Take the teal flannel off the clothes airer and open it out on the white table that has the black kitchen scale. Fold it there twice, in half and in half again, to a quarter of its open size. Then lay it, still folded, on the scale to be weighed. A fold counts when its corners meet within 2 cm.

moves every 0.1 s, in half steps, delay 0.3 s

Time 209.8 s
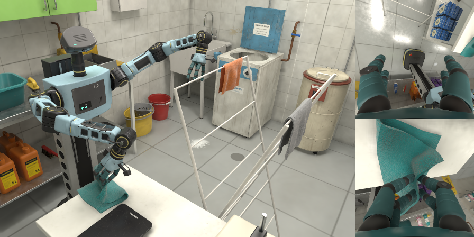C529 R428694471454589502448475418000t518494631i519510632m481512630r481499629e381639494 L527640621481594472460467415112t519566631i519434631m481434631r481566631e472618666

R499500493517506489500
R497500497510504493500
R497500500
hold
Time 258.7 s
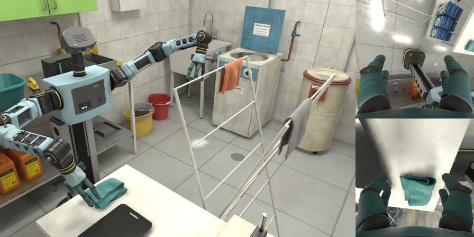C529 R415696452526596510425513564108t518438631i519562631m481562631r481438631e332644482 L527640621481594472460467415112t519566631i519434631m481434631r481566631e472618666

R526502519507500537500
R529502522507500540500e607482507
R530502524507502543500
R527502524505502541500
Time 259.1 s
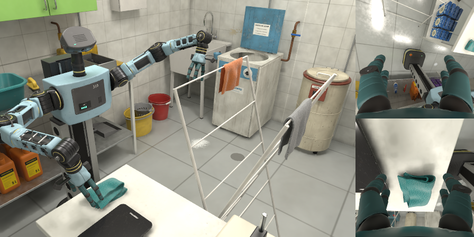C529 R417697455511598513424500565111t518436631i519564631m481564631r481436631e342642482 L527640621481594472460467415112t519566631i519434631m481434631r481566631e472618666

R525506521504502537500
R520514519505500528500
R515522516502500517500
R509528513501500510500
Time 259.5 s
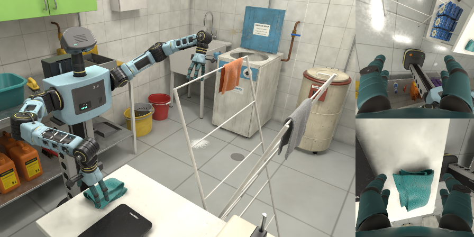C529 R421697458490598517427481566111t518436631i519564631m481564631r481436631e356640483 L527640621481594472460467415112t519566631i519434631m481434631r481566631e472618666

R504532510
R501532507
R501524504
R501518504
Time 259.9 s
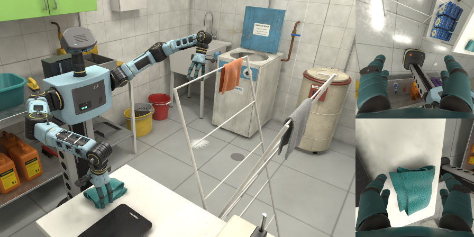C529 R424701460480596519429472565111t518436631i519564631m481564631r481436631e367642486 L527640621481594472460467415112t519566631i519434631m481434631r481566631e472618666

hold
hold
hold
hold
